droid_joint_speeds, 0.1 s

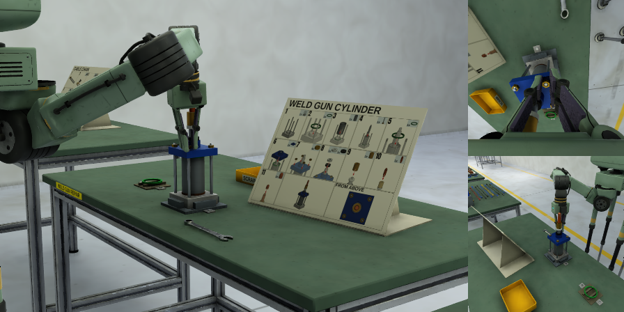R joints 67 112 -71 120 -63 86 162, 629 23 173, 10 10 -99, -97 25 -7, 13. Torso joints 570. Base. Camera -196 -1355 408, 56 81 -17, 82 -57 0

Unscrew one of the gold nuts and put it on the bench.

[-0.11, -0.31, 0.14, -0.02, -0.20, 0.25, -1.93, 0.92, 0.000, 0.000, 0.000, 0.00]
